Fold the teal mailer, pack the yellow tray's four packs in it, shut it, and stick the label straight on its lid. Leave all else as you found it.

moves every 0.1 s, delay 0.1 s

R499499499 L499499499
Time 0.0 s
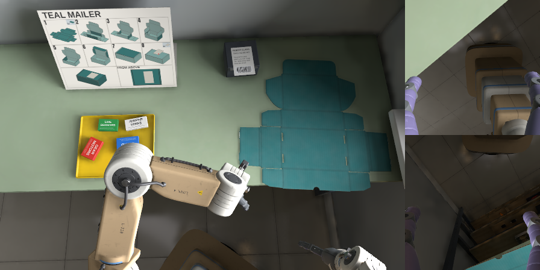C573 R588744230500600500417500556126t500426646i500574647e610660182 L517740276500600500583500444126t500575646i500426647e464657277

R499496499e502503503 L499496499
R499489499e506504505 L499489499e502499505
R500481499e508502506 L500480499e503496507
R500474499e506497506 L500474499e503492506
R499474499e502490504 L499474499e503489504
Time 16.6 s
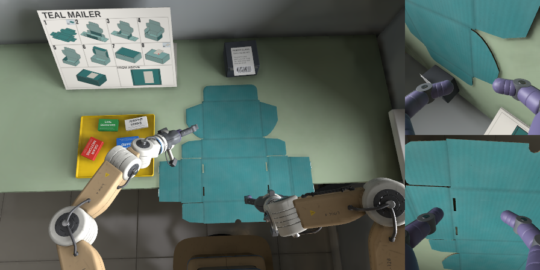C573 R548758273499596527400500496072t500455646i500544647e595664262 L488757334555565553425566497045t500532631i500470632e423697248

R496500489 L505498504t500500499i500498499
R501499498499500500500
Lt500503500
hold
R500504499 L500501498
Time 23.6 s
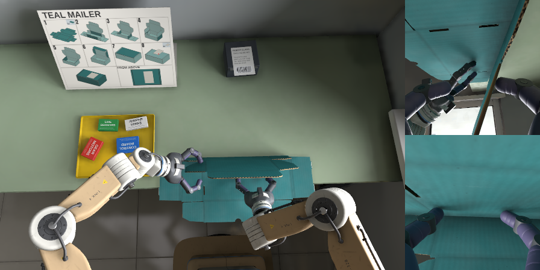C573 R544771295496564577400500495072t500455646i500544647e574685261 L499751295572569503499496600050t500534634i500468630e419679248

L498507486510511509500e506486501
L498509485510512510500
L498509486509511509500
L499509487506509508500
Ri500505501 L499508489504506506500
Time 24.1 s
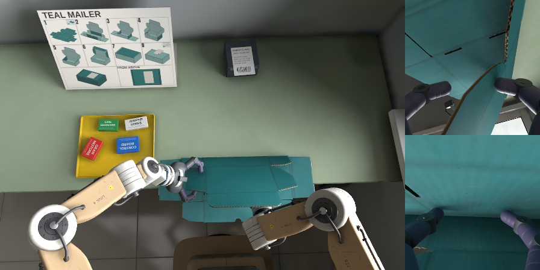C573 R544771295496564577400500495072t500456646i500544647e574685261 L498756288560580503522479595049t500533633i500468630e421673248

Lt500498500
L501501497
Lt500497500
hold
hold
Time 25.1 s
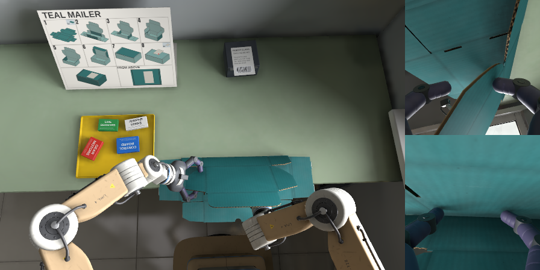C573 R544771295496564577400500495072t500456646i500544646e574685261 L498754290561579503513487598047t500531633i500468630e422673249

Rt500501500 L504490515489487494500t500501500
R502506499494501499500e505495502 L504491515489487493500
R502506501487501499500e515485504 L504491515489486493500
R502506502482501498500i500505501 L503493516489487495500t500501500
R501506502481501498500 L503494517488487497500
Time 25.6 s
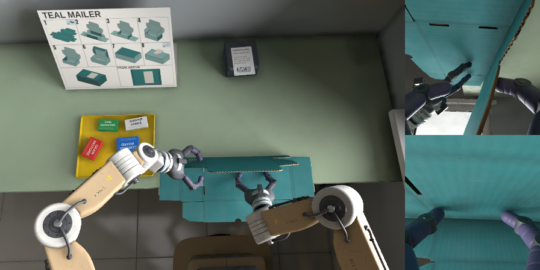C573 R544770296497572570400500496072t500456646i500545646e577681262 L500750298569572503488508599048t500533633i500468630e423677250

R501506502481501498500 L502495518488487499500
R501506502481501498500 L501496519488486500500
R501507502480501498500t500499500 L499498520490486502500t500500498
R501507501481500498500i500504502 L498500519492485505500
R502507501481500498500 L495502518494485508500
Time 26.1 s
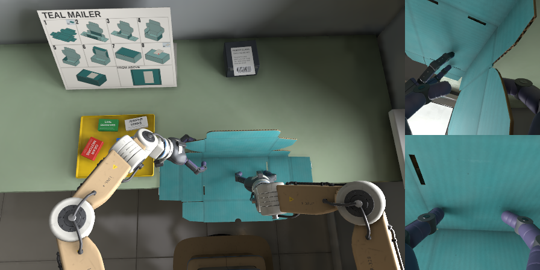C573 R544770297498591542400500496072t500456646i500545646e587674263 L500748308569572505465528589049t500533632i500468630e429679253

R502507501481501498500 L491503518495485510500t500499498
R502507501482501497500 L488505516497486512500
R501508501482500497500 L485507515499486513500i500501500
R501507500486500498500i500504503 L483513508500488512500t500499501i500503500
L481521497501491510500t500497500i500506498
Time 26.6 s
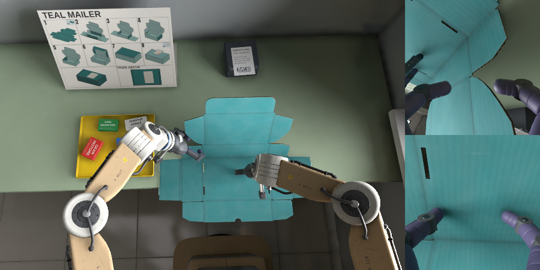C573 R544770298499599511400500496072t500456646i500545646e585675263 L493752318551585516438524574047t500532630i500468630e437676255

L480527490502492510500t500499500i500502499
Ri500504502 L481528488502493509500i500498500
L486520490501495507500
L494509495t500501500
L499501498500499501500
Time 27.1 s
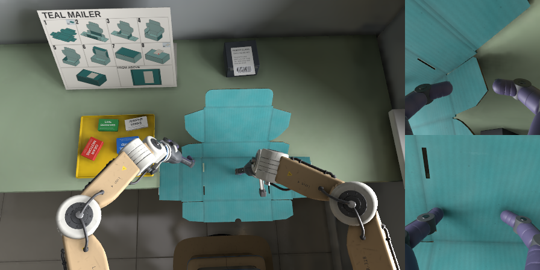C573 R544770298498600508400499496072t500455646i500544647e584676263 L484765314536591522427513567045t500531630i500469630e432679254

hold
Ri500504501
Rt500500501 L506502499500500502500
L513508499500501505500
L519512499500502508500
L520512499500502509500
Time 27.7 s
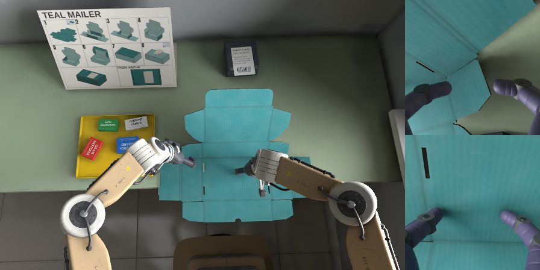C573 R544770298499600508400499496072t500455646i500544647e584676263 L486767314533592522426511567046t500532630i500469630e435680255

L516504492500501507500e523498506
L510493481e501490501
Ri500504501 L509485476499496500500e491488499
Rt500500499 L514483476497490498500e495491499
L518484482496487497500e501493501
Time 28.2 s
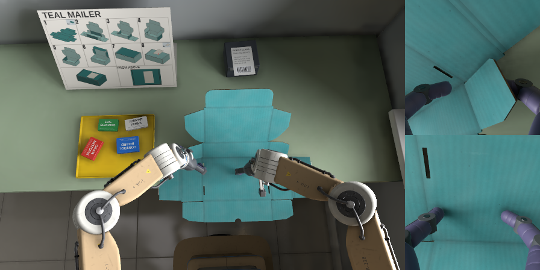C573 R544770298499600509400500496072t500456647i500544647e583676263 L493767308525594522425504566047t500533630i500469630e441677257

L518489488496488497500t500499499
L517492493497490498500
L517493494497491498500t500498499
L521494496497488497500
L528496500496485496500
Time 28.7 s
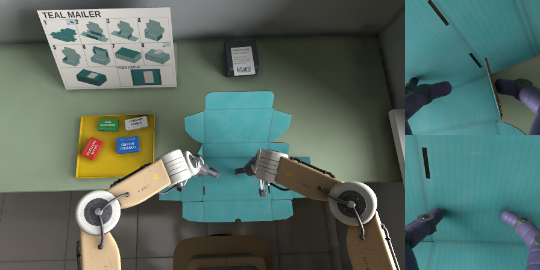C573 R544770298499600508400499496072t500455646i500544646e584676263 L501762303525595521414511551047t500533630i500469630e444675257

L530498505495483496500
L528501508496484497500
Rt500500501 L523503511497486497500
L518505512497488497500
L513505512498492498500
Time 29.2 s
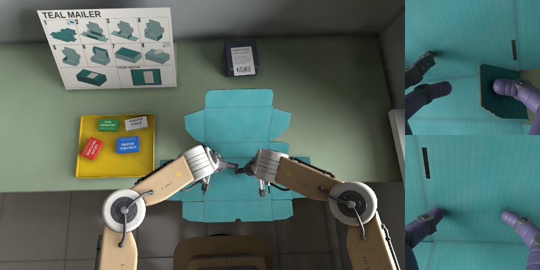C573 R544770298499600508400499496072t500456646i500545646e584676263 L514762305525595521405519525046t500532630i500469630e458679258

Ri500503502 L509505509
L506503506
hold
L493496495502504501500
L481492485504510502500
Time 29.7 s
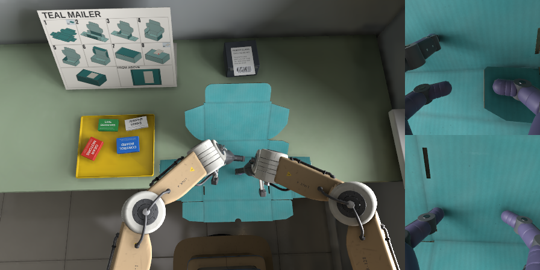C573 R544770298499600509400500496072t500456646i500545647e583676263 L520764310525595521404522515046t500531630i500469630e467682258

Ri500502501 L473490482504514503500t500501501
L470491484504516503500
L470489491504516504500e469485498
L471486499504516504500e477482496
Re491503500 L474480504504515504500e483482495
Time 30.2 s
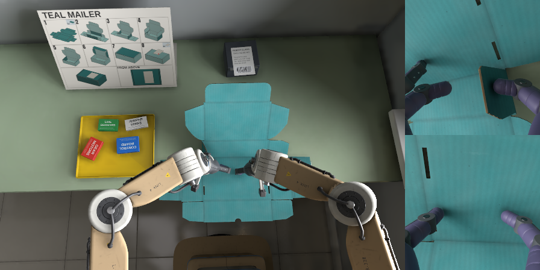C573 R544770298499600509400500496072t500455646i500544646e583676263 L507760304525594522409515539046t500532630i500469630e449676258

L479476504504514503500
L483479498506514503500
Rt500500499 L486489488507515504500
L487495481509515504500
Ri500502502 L488500477510515503500
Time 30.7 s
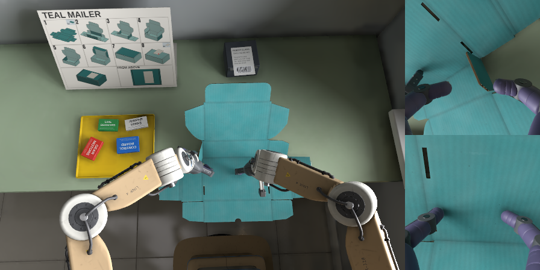C573 R544770298499600509400500496072t500455646i500544646e583675263 L496751303525594525422504563046t500532630i500469630e438668254

L490502475510515503500
L491503473510516503500
L497504472509515504500
Rt500500501 L504506470509515505500
L512508467509515506500e506501503
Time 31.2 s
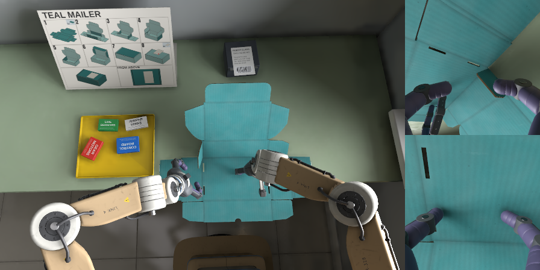C573 R544770298499600509400499496072t500455645i500544646e583675263 L492753291528590534443487581046t500532630i500469630e426667250

L517510466509515506500e516500507
L520510466509515506500
L521511465509515506500
L521511465508515507500
L521512466508514507500
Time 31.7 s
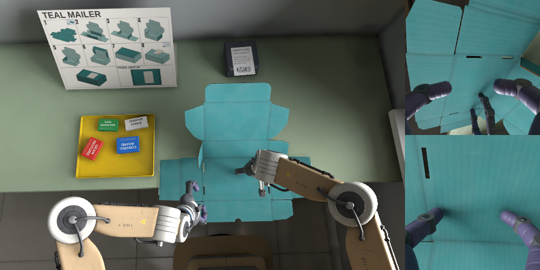C573 R544770298499600509400499496072t500455646i500544647e583675263 L500758273529586542470467589046t500532630i500469630e435668254

L518516471507512505500
L514522476506509504500
L508530484504506503500
L503535493e503535502
L500529497
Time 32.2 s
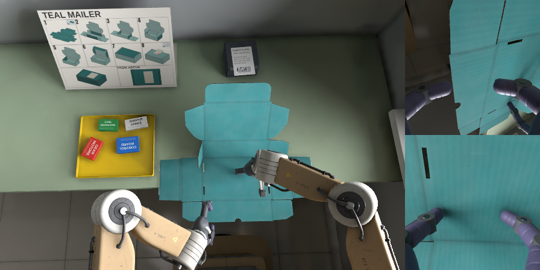C573 R544770298499600509400499496072t500456646i500544647e583675263 L508767261530584546490455589046t500532630i500469630e454678258

L499513499
hold
hold
L501498501
L501498513
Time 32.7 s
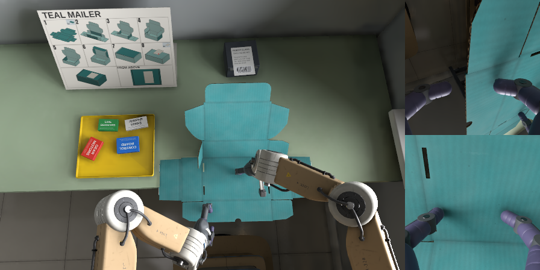C573 R544770298499600509400499496072t500456646i500544647e583675263 L508776260529584546491455589046t500532630i500469630e453685258

L501496524
L503488519500500499500
L506480507500500497500
Ri500503501 L511476502500501496500
L515476503499501495500
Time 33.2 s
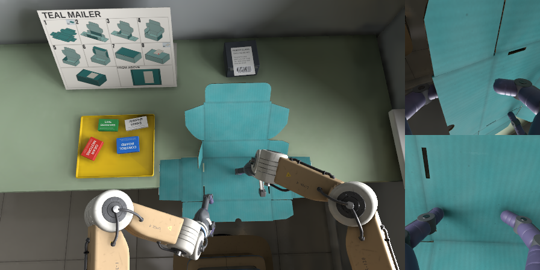C573 R544770298499600508400499496072t500455646i500544647e583675263 L509772267531583546490455589048t500532630i500467631e447682258

L517477508496502495500i500503499
L517480512492503495500i500506499
L515481516491503495500i500507498
L513484519491504495500i500508498
Rt500500499 L509487521491504497500i500509498e490492497
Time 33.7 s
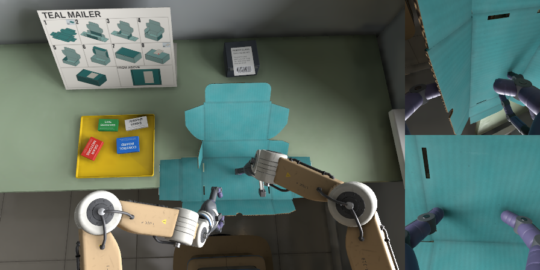C573 R544770298499600509400500496072t500455646i500544646e583675263 L517763271539584537491463593051t500532631i500464632e443676257

L505490523491504498500i500510498e495491498
L503494524491504499500i500510498e498495499
L501497525491504500500i500509497e504502501
Rt500500501 L501502525491504500500i500508497e507505502
L501505524492504500500i500508497
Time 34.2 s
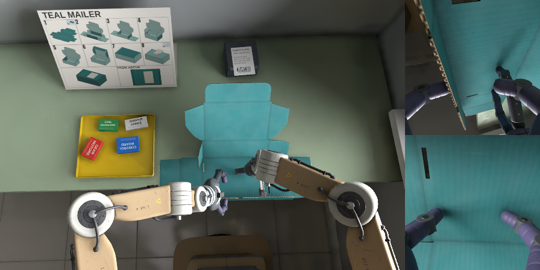C573 R544770298499600509400499496072t500456645i500544646e583675263 L519759282544588520498479598047t500532630i500468631e441673256

L500509522493504500500
Ri500502502 L500508519495502500500
L500506511498501500500i500506499
Ri500501502 L499502502501500500500
L499496489504498500500i500504500
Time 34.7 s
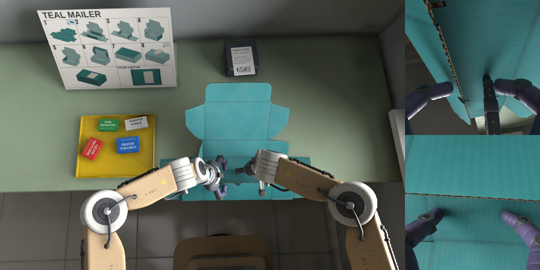C573 R544770299499600509400499496072t500456646i500545646e583675263 L520763292545589507503490599044t500532630i500471629e446676257

L499491478507496500500i500503500
L498491471510495501500i500501501
Rt500499500 L498494468511494501500i500499501
L499500469511494500500i500498501
L498503471511496500500i500497501
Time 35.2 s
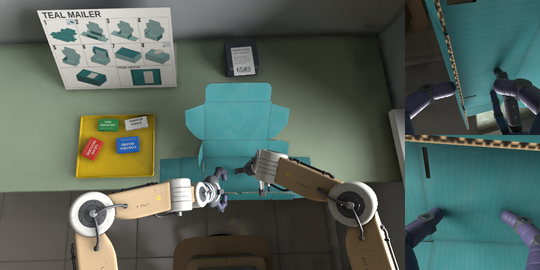C573 R544770299499600509400499496072t500456646i500544647e583675263 L519760281544587522496477597042t500532630i500473630e440674256

L492504480506503502500i500497501
L485504491501511505500i500497501
L481504498498515507500
Ri500501501 L481503499498516507500i500498500e489491496
L482503498498515507500
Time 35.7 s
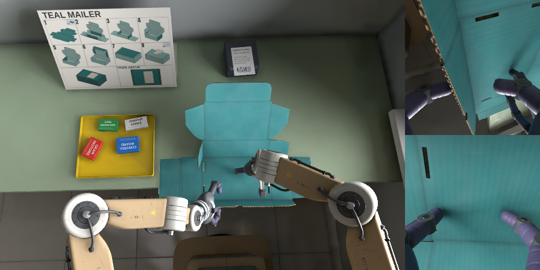C573 R544770299499600509400499496072t500455646i500544647e583675263 L514762273542587528504468595045t500532631i500470631e436674255

L481503498498515507500
L481504498497516507500
L481504499497516508500
L482503499498516508500
Rt500500501i500501502 L482503498498516507500
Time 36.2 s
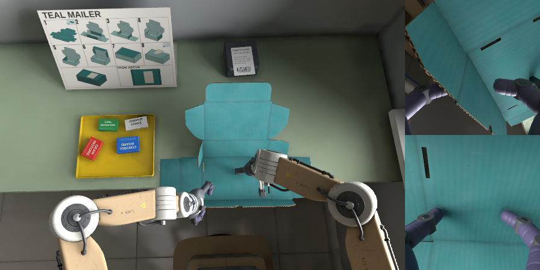C573 R544770299499600509400499496072t500455646i500544646e583675263 L503765272535593511537475590047t500532631i500469631e433670253

L482504498498515507500
L483503498498514507500
L490501499499509504500
hold
hold
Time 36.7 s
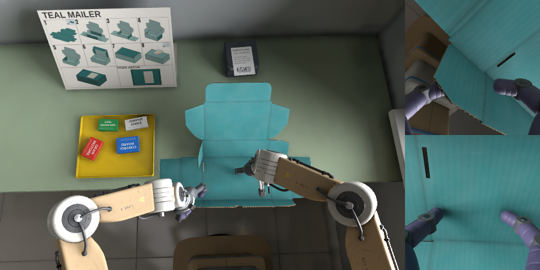C573 R544770299499600509400500496072t500455647i500544647e583675263 L494767271526596500561483578047t500532631i500469631e434668253

hold
L497503504500500501500
Rt500500499 L493505510
L495500519
L501493526
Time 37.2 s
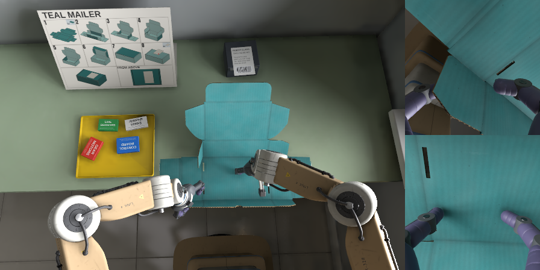C573 R544770299499600509400500496072t500455646i500544647e583675263 L492768275526597500561484577047t500532631i500469631e434669253

L510489528501503500500
L517488527503507500500i500501500
L524489521504510500500
L530491515504511501500
Rt500501501 L533494507503511501500i500503499
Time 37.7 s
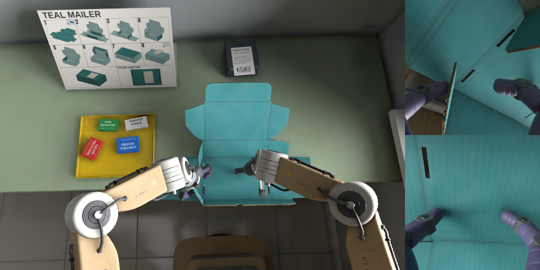C573 R544770299499600509400499496072t500455646i500544647e583675263 L499763288526597500569482570048t500532631i500467631e443668256

L533497500503511500500
L531500494503510499500e525499501
L526501490503508499500
L521502487503507500500
L517504486502506500500i500502500
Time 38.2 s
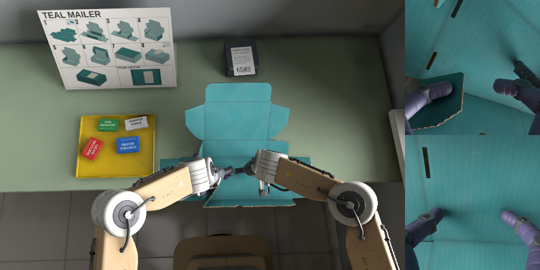C573 R544770299499600509400499496072t500456646i500544647e583675263 L515763287525597500580479556046t500532631i500469630e457667257

L512504487501504500500
Ri500500501 L509503489i500501500
L504501494
L500499498500499500500
L489496507499496500500i500499500
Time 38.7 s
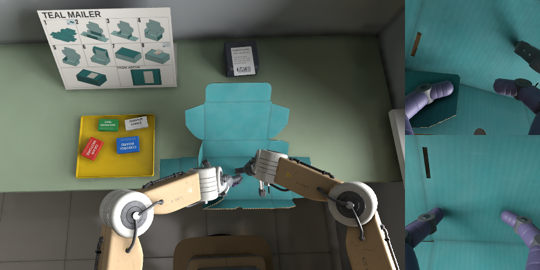C573 R544770299499600509400500496072t500456646i500545646e583675263 L520765282525597501583478551045t500532630i500470630e461668257

Rt500499500 L479493515498493500500
L472492515498491500500
L470492511498491500500i500499501
L470488503497491500500
L473482497497491500500i500499500
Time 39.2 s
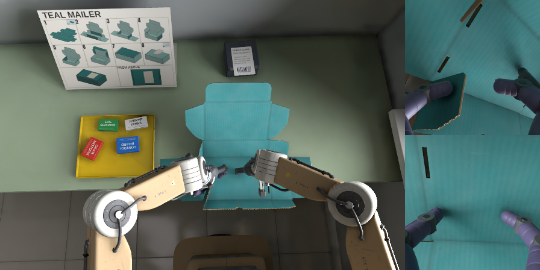C573 R544770299499600509400500496072t500456646i500544646e583675263 L509762288525597501576480561046t500532630i500470630e453666257

L476472491498492500500
L480467488499492500500
Ri500500502 L483476491501489501500
L484491496504486502500
L484500499505484503500
